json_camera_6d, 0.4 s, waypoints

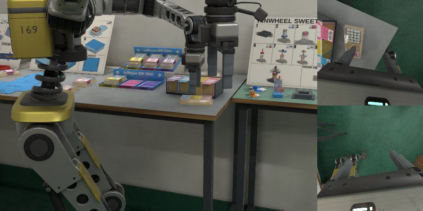R 134 -64 946, 2 96 29, 13 28 -95, 110. L 125 -64 1466, 2 96 28, -25 28 -93, 80. Base. Camera 435, -2 -96 -29
{"right": {"position": [0.134, -0.064, 0.946], "rotation": [0.991, -0.058, 0.122, 0.134, 0.281, -0.950], "gripper": 0.110}, "left": {"position": [0.125, -0.064, 1.466], "rotation": [0.968, 0.053, -0.243, -0.248, 0.280, -0.927], "gripper": 0.080}, "base": [0.000, 0.000, 0.000]}

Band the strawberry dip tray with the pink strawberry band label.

{"right": {"position": [0.134, -0.064, 0.946], "rotation": [0.991, -0.058, 0.122, 0.134, 0.281, -0.950], "gripper": 0.110}, "left": {"position": [0.116, -0.064, 1.524], "rotation": [0.978, 0.042, -0.204, -0.208, 0.284, -0.936], "gripper": 0.076}, "base": [0.000, 0.000, 0.000]}
